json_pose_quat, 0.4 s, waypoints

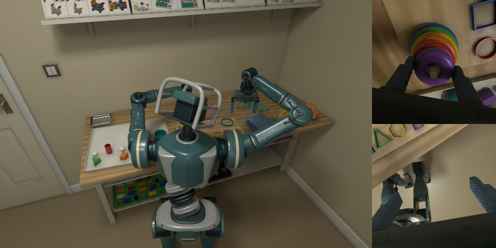R 285 -304 289, 0 0 -100, 0 -100 0, 110. L 484 7 116, 0 0 -100, -96 27 0, 61. Base. Camera -686 -4 909, 81 1 -59, 1 -100 -1
{"right": {"position": [0.285, -0.304, 0.289], "rotation": [0.000, 1.000, -0.001, 0.000], "gripper": 0.110}, "left": {"position": [0.484, 0.007, 0.116], "rotation": [0.000, -0.606, 0.795, -0.003], "gripper": 0.061}, "base": [0.000, 0.000, 0.000]}

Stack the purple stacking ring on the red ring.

{"right": {"position": [0.285, -0.303, 0.289]}, "left": {"position": [0.485, 0.008, 0.114], "gripper": 0.075}}
